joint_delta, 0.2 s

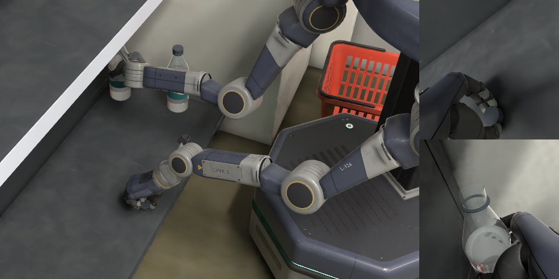R joints 18 35 39 50 -80 -52 141, 431 -673 102, 43 -61 -67, -82 -57 0, 54, tips 15 13 124, 21 80 125, 4 84 125, -13 82 122, -28 79 109. L joints -39 45 -25 28 0 -37 28, 504 -216 15, 0 1 -100, -83 56 0, 22, tips 15 -27 124, 23 -64 125, 6 -64 125, -11 -43 56, -22 -42 51. Torso joints 31. Camera 776 730 1224, -30 -64 -70, -92 39 4

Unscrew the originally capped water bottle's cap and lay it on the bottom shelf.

R499500500501501500499485t502539489i499479497m500487497r501494499l500500500 L500500500501500499500485t502477493i498511496m500512495r500501500l500500500
